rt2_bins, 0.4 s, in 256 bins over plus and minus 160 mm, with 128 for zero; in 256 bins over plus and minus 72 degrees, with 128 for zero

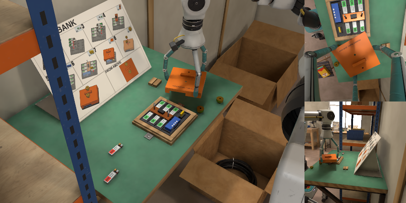R 442 -345 933, 0 0 -100, 73 -68 0, 131, tips 0 -72 200, 59 35 200, -65 37 200. Camera 94 429 1582, 40 -63 -66, -85 -53 -1

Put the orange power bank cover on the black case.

0 129 150 127 128 128 156 86 127 128 128 129 128 128 128 128 128
